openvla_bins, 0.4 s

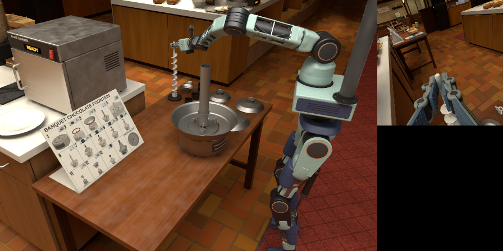R -82 -465 1770, -56 -17 81, 81 -31 50, 8. Base. Camera 923, 1 -84 -54

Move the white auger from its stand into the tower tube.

128 120 123 128 128 128 0 128 128 128
